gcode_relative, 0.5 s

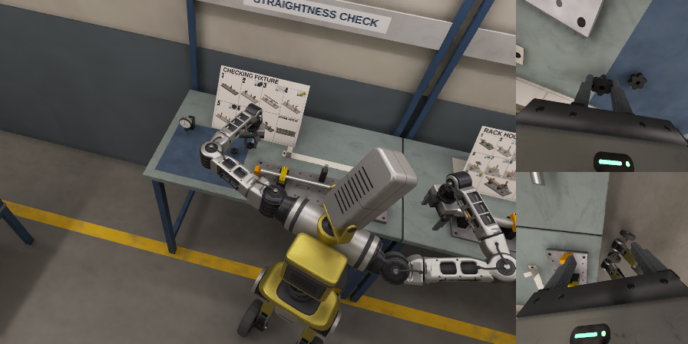R 370 -282 200, 0 0 -100, -80 -60 0, 100. L 392 509 52, 0 0 -100, -54 84 0, 32. Base. Camera -634 -30 1348, 56 26 -79, 52 -85 8

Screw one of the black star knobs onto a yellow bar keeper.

T2 G91 G1 X-4.6 Y-49.6 Z66.9 A0.0 B0.0 C5.8 S22.4
